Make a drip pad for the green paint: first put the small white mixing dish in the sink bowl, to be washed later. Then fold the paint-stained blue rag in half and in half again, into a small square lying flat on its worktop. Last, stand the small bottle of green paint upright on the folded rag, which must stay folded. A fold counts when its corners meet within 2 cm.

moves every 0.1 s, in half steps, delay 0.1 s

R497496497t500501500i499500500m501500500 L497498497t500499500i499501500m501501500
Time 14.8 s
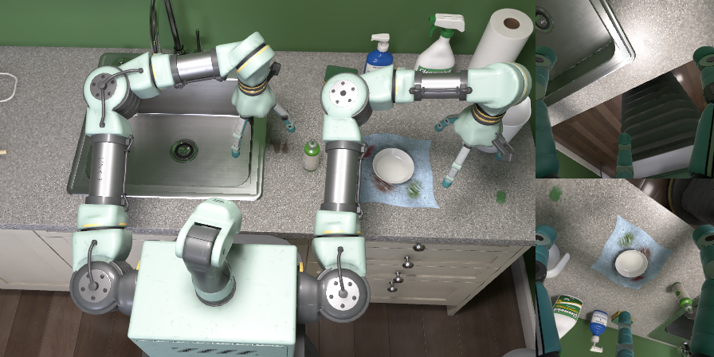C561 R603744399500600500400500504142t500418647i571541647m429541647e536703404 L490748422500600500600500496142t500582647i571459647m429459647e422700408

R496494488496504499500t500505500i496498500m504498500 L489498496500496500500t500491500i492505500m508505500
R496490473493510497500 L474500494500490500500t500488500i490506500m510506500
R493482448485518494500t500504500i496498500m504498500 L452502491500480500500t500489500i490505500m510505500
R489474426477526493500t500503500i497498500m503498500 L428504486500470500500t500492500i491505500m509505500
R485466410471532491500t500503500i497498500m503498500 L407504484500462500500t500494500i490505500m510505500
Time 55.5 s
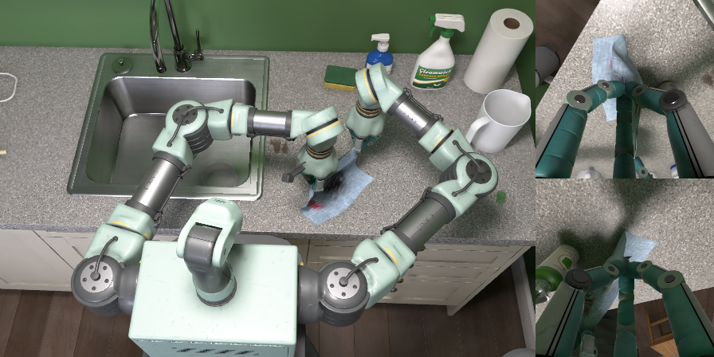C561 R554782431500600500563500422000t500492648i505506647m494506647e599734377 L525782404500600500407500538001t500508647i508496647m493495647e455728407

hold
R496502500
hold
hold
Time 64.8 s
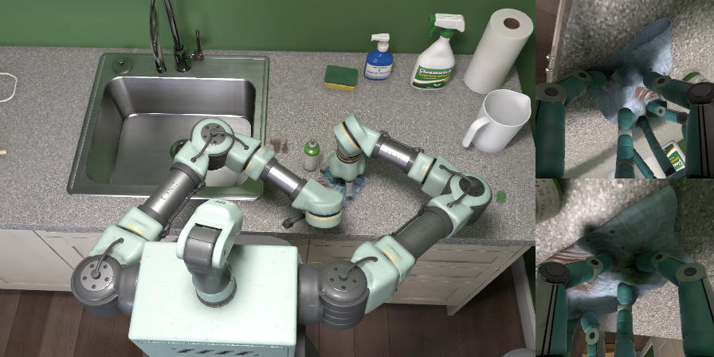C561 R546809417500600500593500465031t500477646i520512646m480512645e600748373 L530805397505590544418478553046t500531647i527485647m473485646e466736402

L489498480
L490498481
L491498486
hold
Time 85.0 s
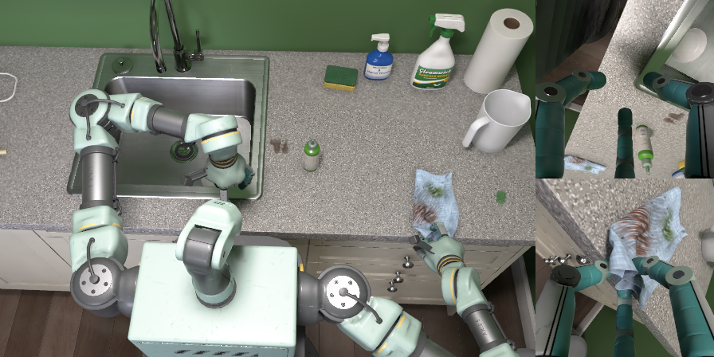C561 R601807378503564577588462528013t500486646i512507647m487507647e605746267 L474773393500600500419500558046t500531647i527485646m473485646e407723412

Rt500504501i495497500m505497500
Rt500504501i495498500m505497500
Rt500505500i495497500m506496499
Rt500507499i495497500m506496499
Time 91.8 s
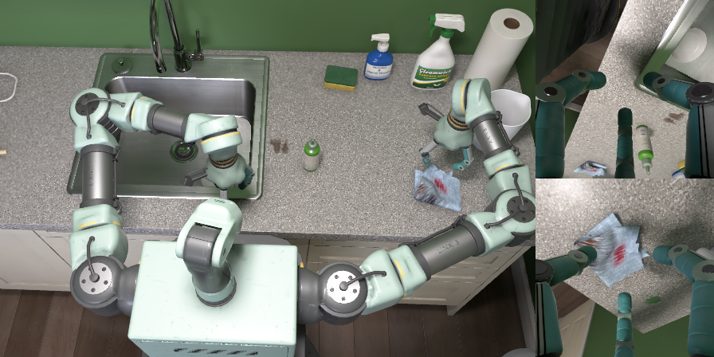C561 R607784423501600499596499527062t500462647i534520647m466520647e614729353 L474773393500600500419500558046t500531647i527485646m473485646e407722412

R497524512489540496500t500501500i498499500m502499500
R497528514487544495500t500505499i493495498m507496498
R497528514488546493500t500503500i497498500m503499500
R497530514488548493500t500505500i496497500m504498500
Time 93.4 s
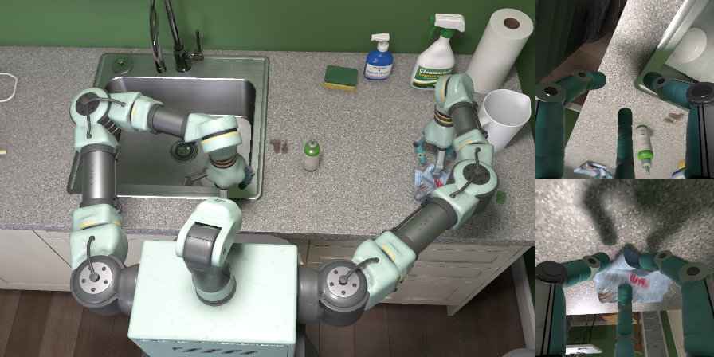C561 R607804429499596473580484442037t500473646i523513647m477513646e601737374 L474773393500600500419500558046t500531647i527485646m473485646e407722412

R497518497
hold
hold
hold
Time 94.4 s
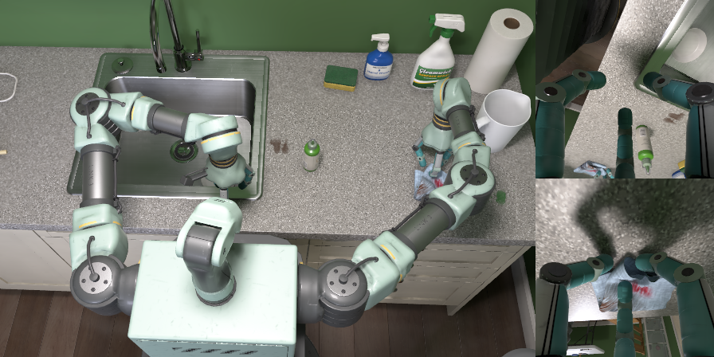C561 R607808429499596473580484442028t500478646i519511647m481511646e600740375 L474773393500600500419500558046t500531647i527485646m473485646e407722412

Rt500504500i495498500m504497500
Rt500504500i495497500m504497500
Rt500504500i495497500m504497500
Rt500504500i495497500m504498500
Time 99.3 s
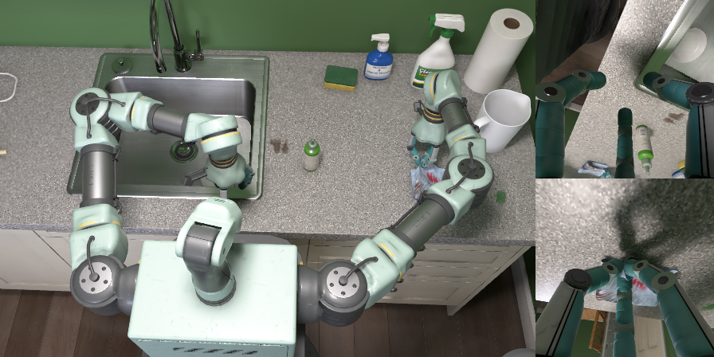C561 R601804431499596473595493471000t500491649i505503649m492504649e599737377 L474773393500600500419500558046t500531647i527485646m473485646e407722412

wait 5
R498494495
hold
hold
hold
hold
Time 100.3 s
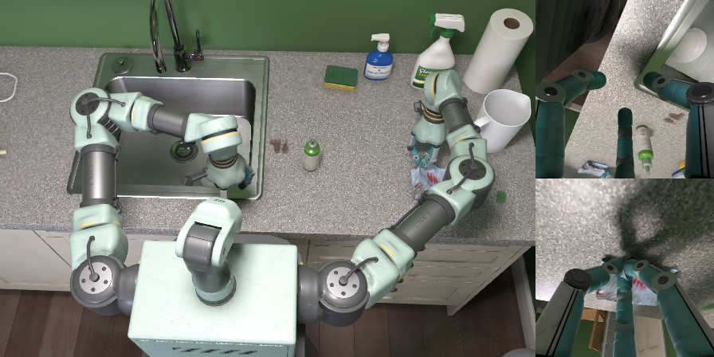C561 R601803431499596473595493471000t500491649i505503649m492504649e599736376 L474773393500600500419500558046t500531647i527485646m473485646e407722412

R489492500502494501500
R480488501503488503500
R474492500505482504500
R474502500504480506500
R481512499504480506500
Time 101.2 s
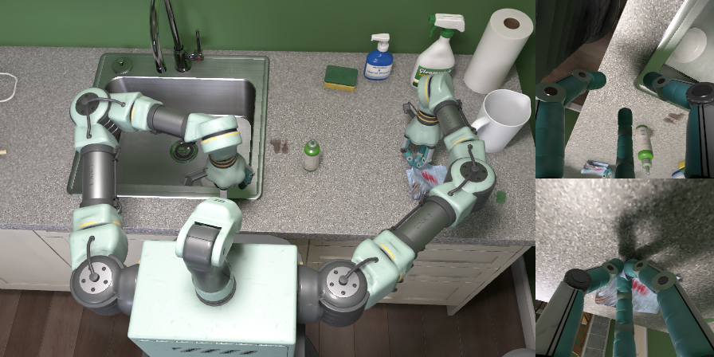C561 R596805432499597476599498485000t500491649i505503649m492504649e600737376 L474773393500600500419500558046t500531647i527485646m473485646e407722412

hold
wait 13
Rt500515492i481489488m519490488
R497494497t500502496i495497494m506497494
Rt500481499i519510499m484510499
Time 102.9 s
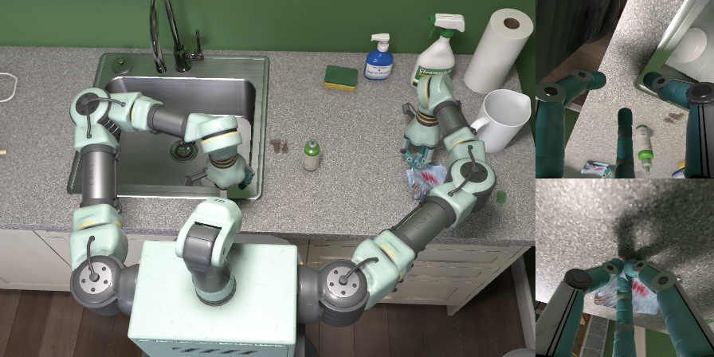C561 R596805432499597476599497486001t500491649i505503649m492504649e600737375 L474773393500600500419500558046t500531647i527485646m473485646e407722412

R497492497t500470499i528516498m473516498
R497492497t500465499i534520499m468519499
Rt500479499i523514499m478513499
R499492497i512507499m489506499
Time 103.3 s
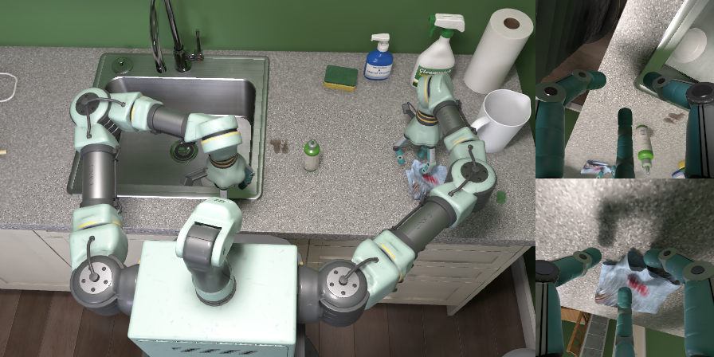C561 R596805432499597476599497486062t500459647i532518647m467519647e600737375 L474773393500600500419500558046t500531647i527485646m473485646e407722412

R499490497
R499484497
R497476497
R497470497
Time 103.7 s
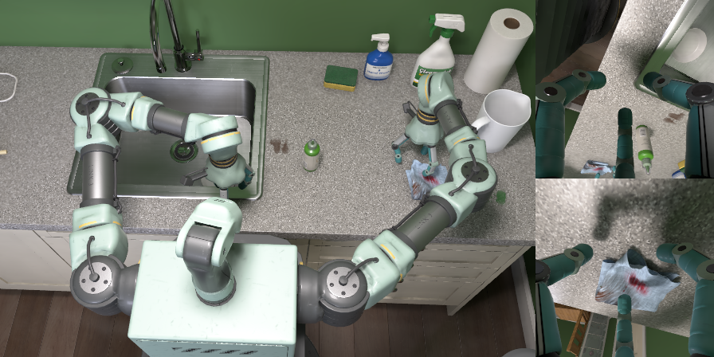C561 R597803432499597476599497486076t500454647i540523647m460523647e600737375 L474773393500600500419500558046t500531647i527485646m473485646e407722412

R497466497
R495462496504498500500
R493456495511496500500
R492444493520492499500
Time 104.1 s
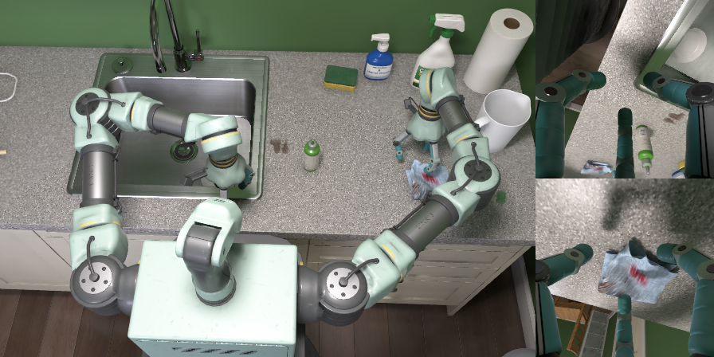C561 R596799432499597477599498487076t500454647i540523647m460523647e601734375 L474773393500600500419500558046t500531647i527485646m473485646e407722412

R489432489526490500500
R485428490530488501500
R478430489528488500500
R480444492523490501500
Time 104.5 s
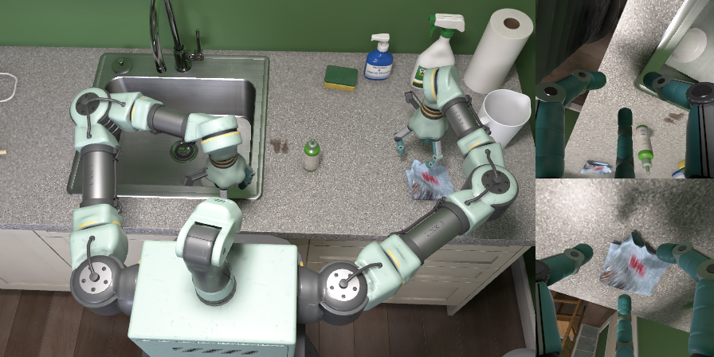C561 R595789431500600490600499492076t500454647i540523647m460523647e606730367 L474772393500600500419500558046t500531647i527485646m473485646e407722412

R483456493517492500500
R489474496
hold
hold
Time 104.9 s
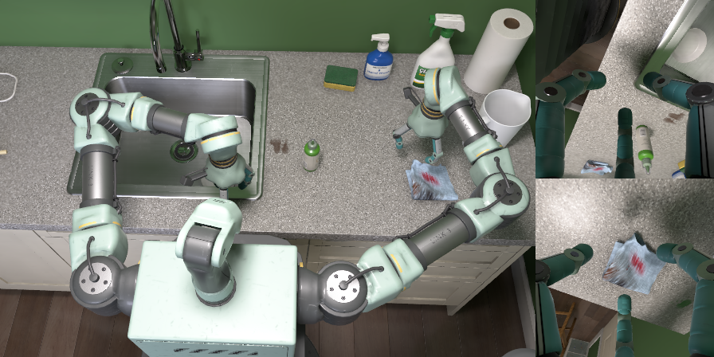C561 R593783430500600500600500496076t500454647i540523647m460523647e609729362 L474773393500600500419500558046t500531647i527485646m473485646e407722412

hold
R484486498
R466476499
R438460499
R416448501
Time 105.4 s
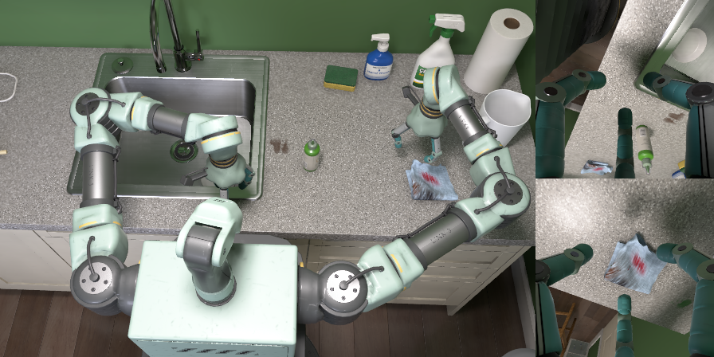C561 R591781430500600500600500496076t500454647i540523647m460523647e609728362 L474773393500600500419500558046t500531647i527485646m473485646e407722412

R396440501
R381440502e465482550
R371450500
R364462499
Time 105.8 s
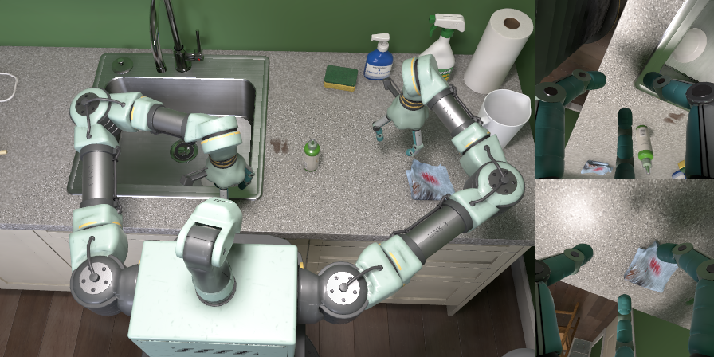C561 R577773431500600500600500496076t500454647i540523647m460523647e606724367 L474773393500600500419500558046t500531647i527485646m473485646e407722412

R362476501
R359488502
R357498501
R357502501
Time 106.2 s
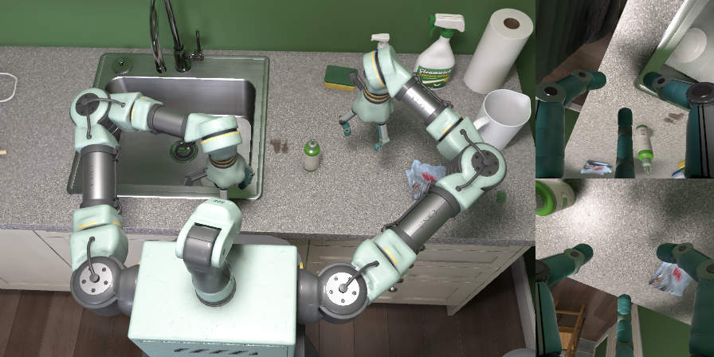C561 R555769432501600500600499496076t500454647i540523647m460523647e598723377 L474772393500600500419500558046t500531647i527485646m473485646e407722412

R366502500
R380502499e430516560
R406502499
R432500498
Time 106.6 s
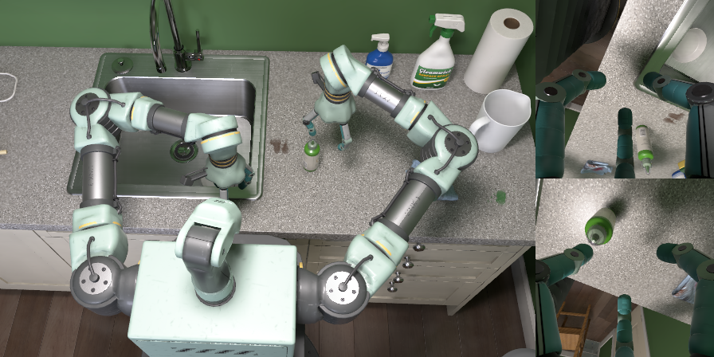C561 R534770432501600500600499496076t500454647i540523647m460523647e587724388 L474773393500600500419500558046t500531647i527485646m473485646e407722412

R460500499
R479498498
hold
hold
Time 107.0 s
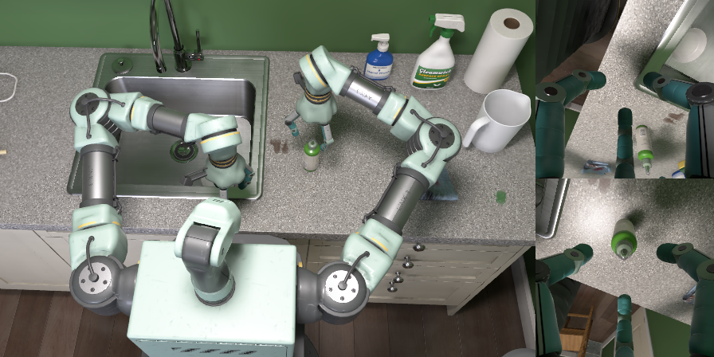C561 R525770432500600500600500496076t500454647i540523647m460523647e581725393 L474773393500600500419500558046t500531647i527485646m473485646e407722412

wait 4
R499498497
hold
hold
R501516498
R503534497
R503558497
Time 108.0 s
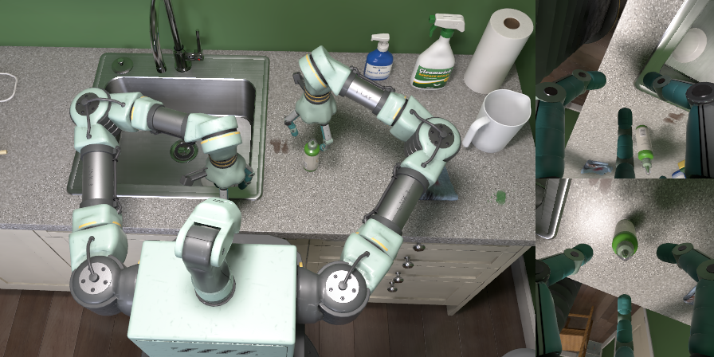C561 R525770432500600500600500496076t500454647i540523647m460523647e581725393 L474773393500600500419500558046t500531647i527485646m473485646e407722412

R501572496
R499582497
R499584497
R499572497
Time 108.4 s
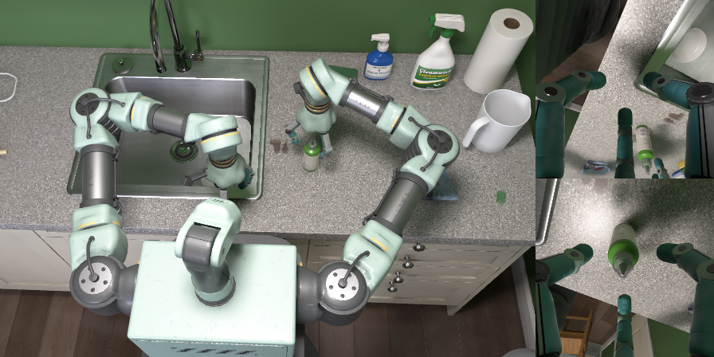C561 R526781432500600500600500496076t500454647i540523647m460523647e582732392 L474773393500600500419500558046t500531647i527485646m473485646e407722412

R499558497
R497534497
R497518497
hold
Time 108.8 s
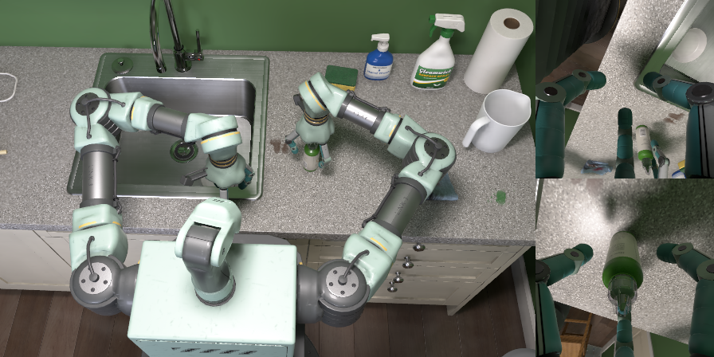C561 R526792432500600500600500496076t500454647i540523647m460523647e583739392 L474773393500600500419500558046t500531647i527485646m473485646e407722412

hold
hold
hold
Rt500505500i496498500m505498500
R499494497
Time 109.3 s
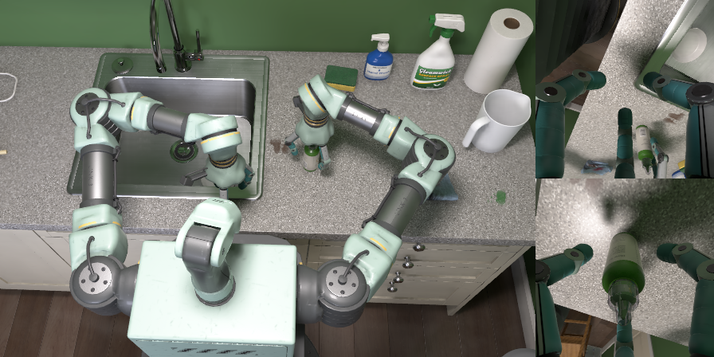C561 R526793432500600500600500496076t500455647i540523647m460523647e583739391 L474773393500600500419500558046t500531647i527485646m473485646e407722412

Rt500505500i496498500
Rt500505500i496498500m504497500
Rt500505500i496498500m504497500
Rt500505500i496498500m504497500
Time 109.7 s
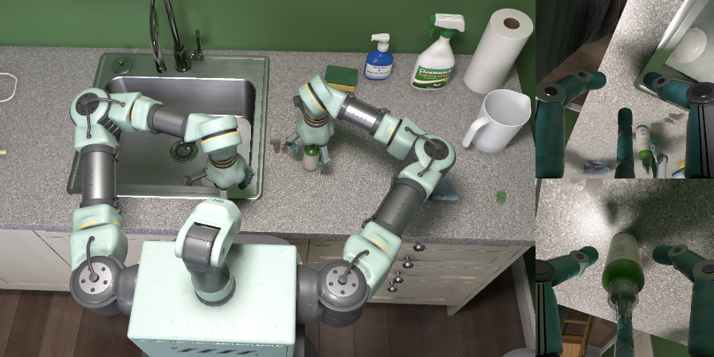C561 R526792432500600500600500496064t500461647i535520647m465520647e583739391 L474773393500600500419500558046t500531647i527485646m473485646e407722412

Rt500506500i496497500m505497500
Rt500506500i496497500m505498500
Rt500505500i496497500m505498500
Rt500505500i496498500m505497500
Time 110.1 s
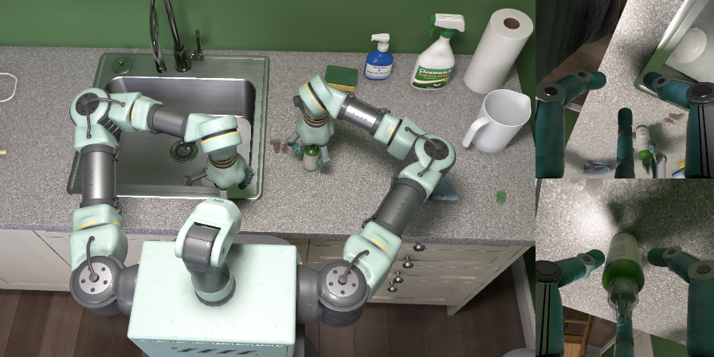C561 R526792432500600500600500496051t500468647i531517647m471517647e583739391 L474773393500600500419500558046t500531647i527485646m473485646e407722412

Rt500505500i496498500m504497500
Rt500506500i496498500m504497500
Rt500506500i496498500m505497500
Rt500506500i496498500
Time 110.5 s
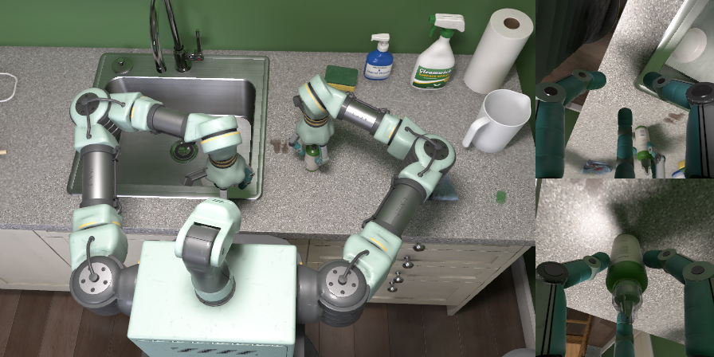C561 R526792432500600500600500496040t500474647i526515647m476514647e583739391 L474773393500600500419500558046t500531647i527485646m473485646e407722412

Rt500502499i498499499m502499499
Rt500505497i493496497m507496497
Rt500509496i488493495m512493495
Rt500512495i486491494m514491493
R496486499m514492494
R496468499
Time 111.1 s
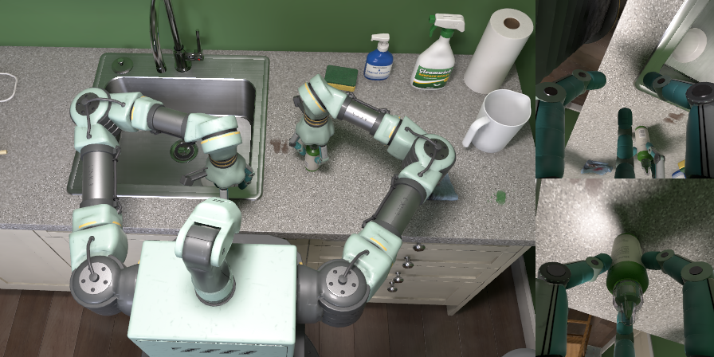C561 R526792432500600500600500496036t500476646i525514646m478513646e583739391 L474773393500600500419500558046t500531647i527485646m473485646e407722412

R496452499
R499446497e496474505
R499454497e497484503
R499468497e497490503
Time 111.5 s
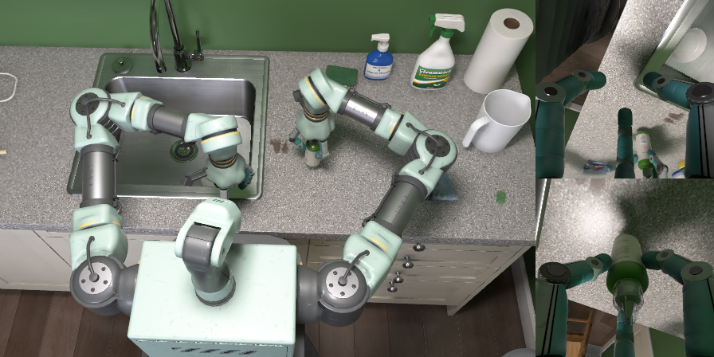C561 R526786432500600500600500496036t500476646i525514646m478513646e583736392 L474773393500600500419500558046t500531647i527485646m473485646e407722412

hold
hold
hold
hold
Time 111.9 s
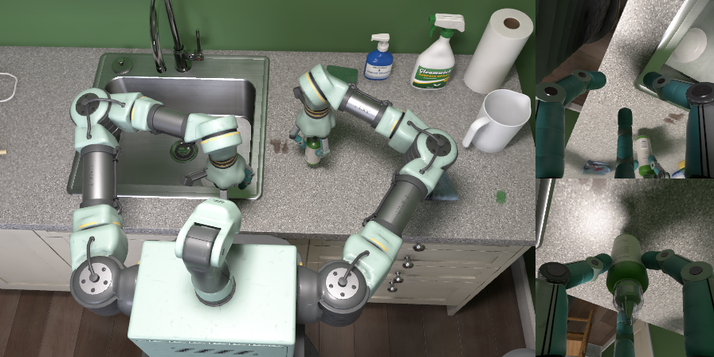C561 R526784432500600500600500496036t500476646i525514646m478513646e582735392 L474773393500600500419500558046t500531647i527485646m473485646e407722412

R513490494
R532484491
R564476487
R588474484
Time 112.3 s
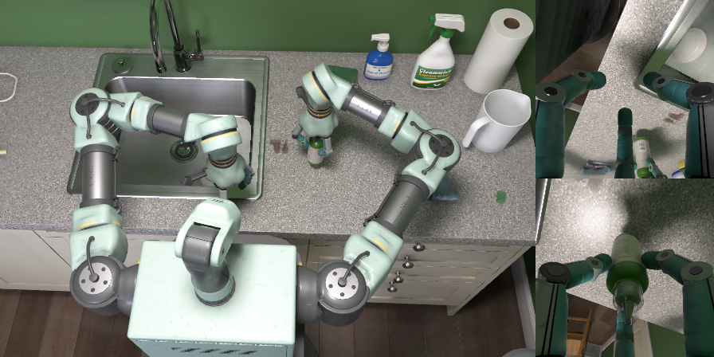C561 R528783432500600500600500496036t500476646i525514646m478513646e584734391 L474773393500600500419500558046t500531647i527485646m473485646e407722412

R611476480
R623480478
R630486477
R634492476
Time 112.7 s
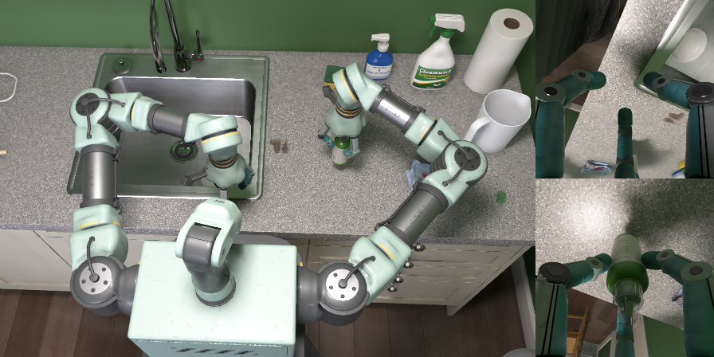C561 R546779429500600500600500496036t500476646i525514646m478513646e594731382 L474773393500600500419500558046t500531647i527485646m473485646e407722412

R635496475
R635496475
R635496475
R635496475
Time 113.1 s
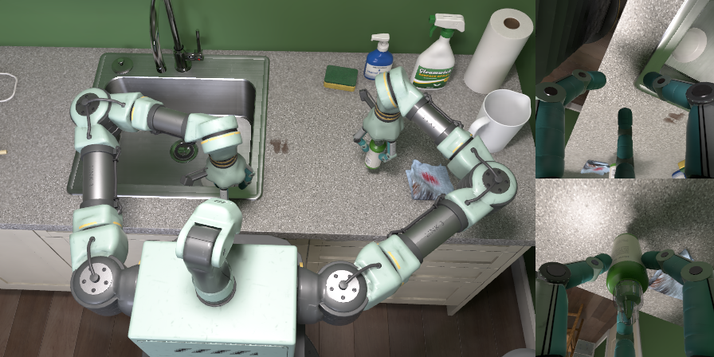C561 R568779426500600500600500496036t500476646i525514646m478513646e605729369 L474773393500600500419500558046t500531647i527485646m473485646e407722412

R634496476
R633496476
R633496476
R626498475
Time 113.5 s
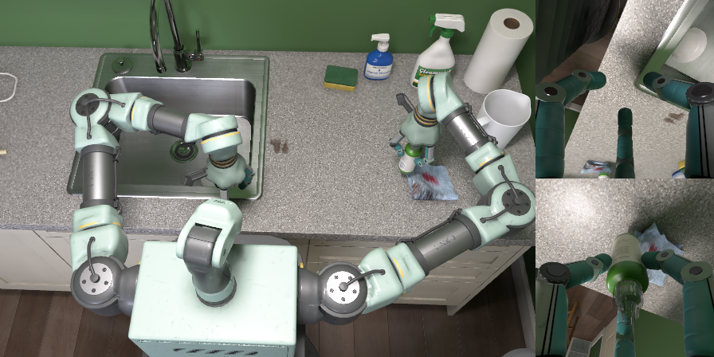C561 R589779422500600500600500496036t500476646i525514646m478513646e612728357 L474773393500600500419500558046t500531647i527485646m473485646e407722412

R605514480
R578532484
R545548490
R521550496
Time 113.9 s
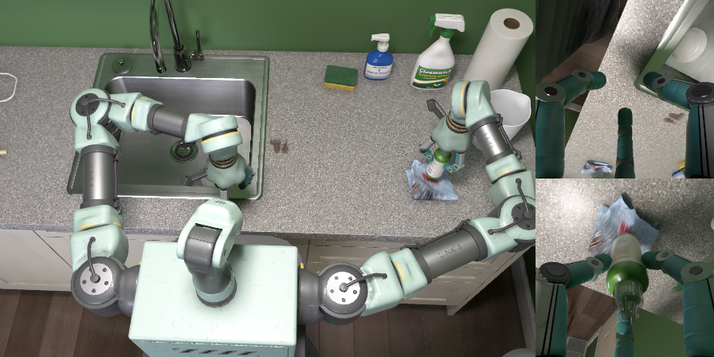C561 R606782419500600500600500496036t500476646i525514646m478513646e615729350 L474772393500600500419500558046t500531647i527485646m473485646e407722412

R503542499
R496530500m513491494
R493520501
R493514501
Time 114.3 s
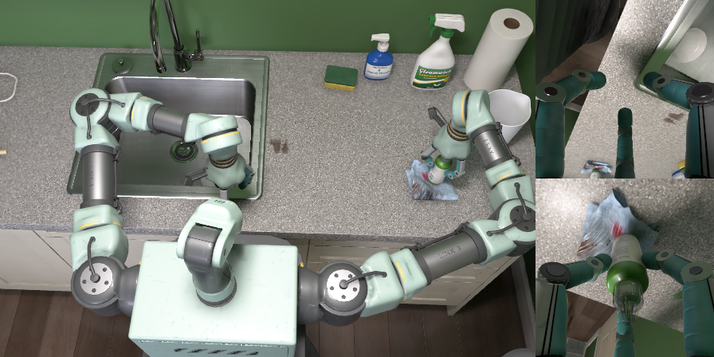C561 R608790420500600500600500496036t500476646i525514646m478513646e615731349 L474773393500600500419500558046t500531647i527485646m473485646e407722412

R496508500
hold
hold
hold
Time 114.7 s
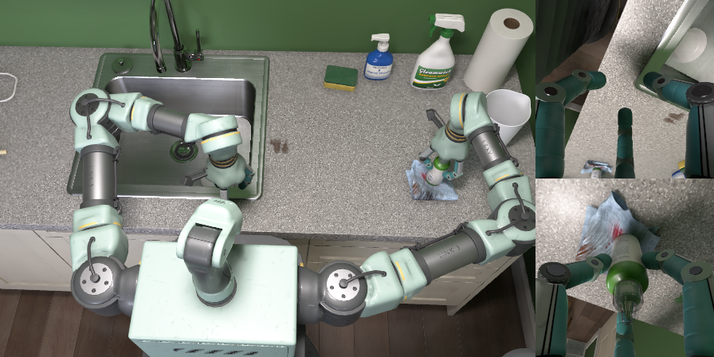C561 R607792420500600500600500496036t500476646i525514646m478513646e615732350 L474773393500600500419500558046t500531647i527485646m473485646e407722412

R497498497t500508497i490494496m510494496
Rt500503499i496498499m503498499
Rt500499500i501500500m499500500
Rt500498500i502501500m498501500
Rt500497500i503501500m497502500
Rt500496500i504502500m497502500
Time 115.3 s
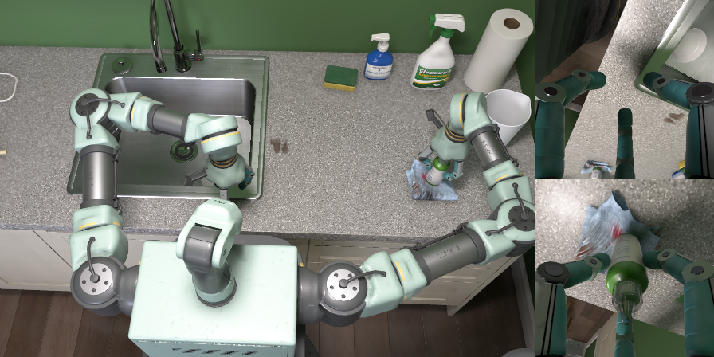C561 R607792420500600500600500496040t500474647i526515646m476514646e615732349 L474773393500600500419500558046t500531647i527485646m473485646e407722412

Rt500487500i510506500m490506500
Rt500485500i511506500m489507500
Ri507504500
Ri503502500m495503500
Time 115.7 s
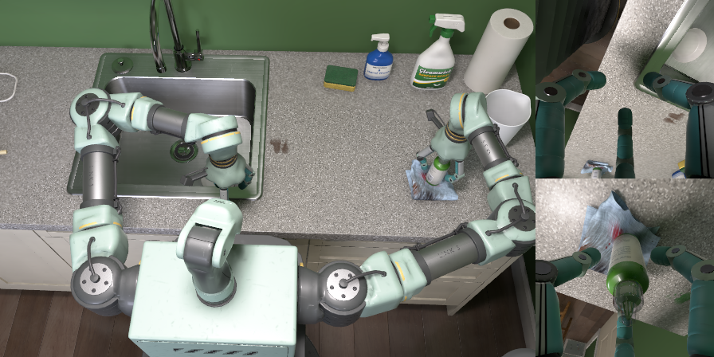C561 R607792420500600500600500496064t500461647i536520646m466520647e615732349 L474773393500600500419500558046t500531647i527485646m473485646e407722412

hold
hold
R498492499
R498478499
R496458499
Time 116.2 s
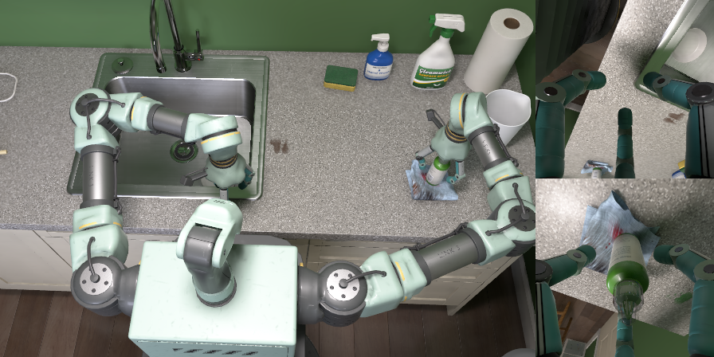C561 R607792420500600500600500496069t500457647i537521646m463521647e615732349 L474773393500600500419500558046t500531647i527485646m473485646e407722412

R496430499
R497406497
R497388497
R494382493
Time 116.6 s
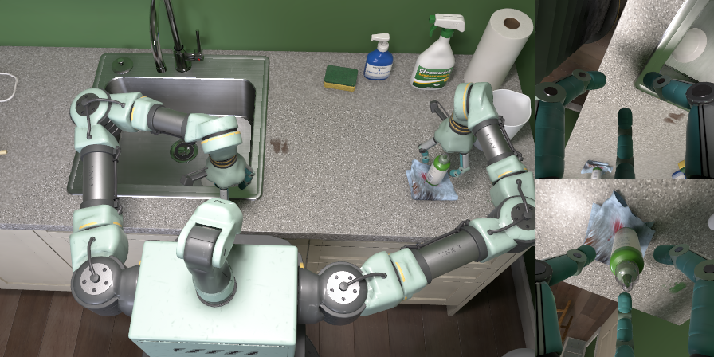C561 R607781420500600500600500496069t500457647i537521646m463521647e615729350 L474773393500600500419500558046t500531647i527485646m473485646e407722412

R482392475
R465408454
R446438426
R433466410
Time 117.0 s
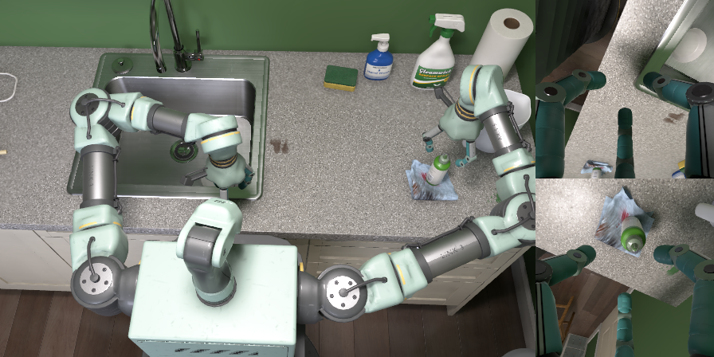C561 R604765416500600500600500496069t500457647i537521646m463521647e615723349 L474773393500600500419500558046t500531647i527485646m473485646e407722412

R427486402
R428494404
R441498422
R455498441
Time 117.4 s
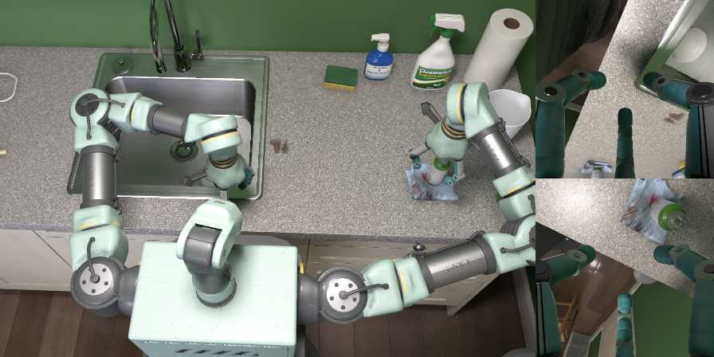C561 R594762402501600501600499496069t500457647i537521646m463521647e618723340 L474772393500600500419500558046t500531647i527485646m473485646e407722412

R471498465
hold
hold
hold
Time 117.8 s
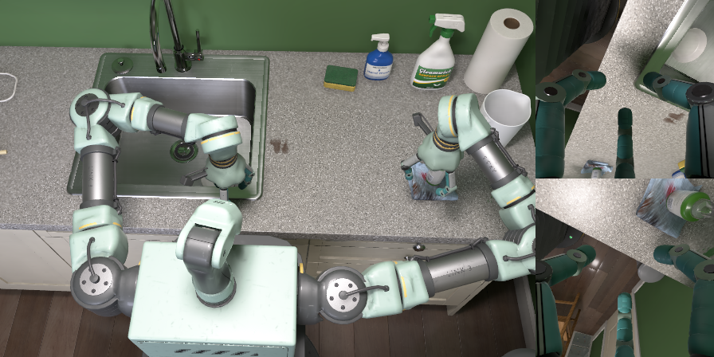C561 R589762396500600500600500496069t500457647i537521646m463521647e619724336 L474773393500600500419500558046t500531647i527485646m473485646e407722412

hold
hold
hold
hold
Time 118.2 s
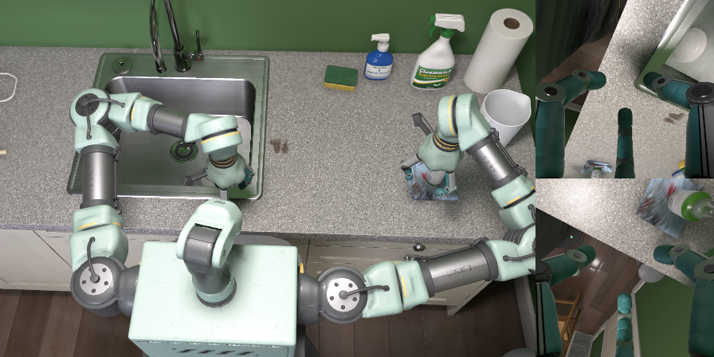C561 R589762396500600500600500496069t500457647i537521646m463521647e619724336 L474773393500600500419500558046t500531647i527485646m473485646e407722412

hold
hold
hold
hold
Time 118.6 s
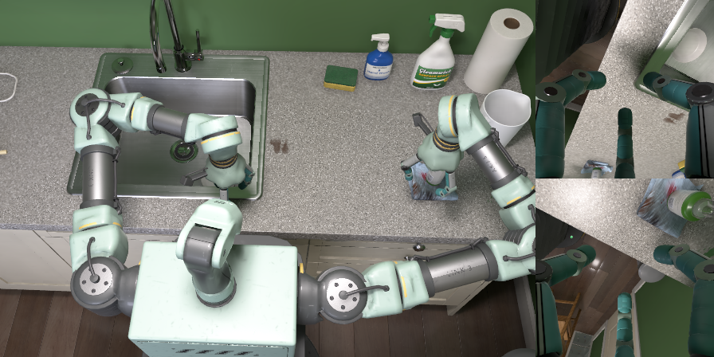C561 R589762396500600500600500496069t500457647i537521646m463521647e619724336 L474773393500600500419500558046t500531647i527485646m473485646e407722412

done
